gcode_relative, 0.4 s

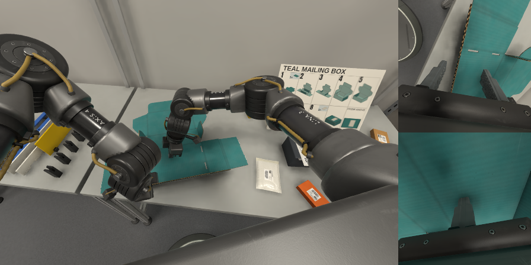R 511 10 17, 1 26 -96, -100 2 -1, 0. L 389 98 78, 38 0 -93, 93 -2 38, 70. Head -14 52. Camera 122 -19 651, 60 -15 -79, -24 -97 0

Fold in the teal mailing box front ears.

T1 G91 G1 X-2.7 Y-24.0 Z21.9 A-1.9 B0.2 C-0.1 S20.0
T2 G91 G1 X-0.8 Y9.7 Z-0.7 A0.1 B2.5 C0.0 S59.8
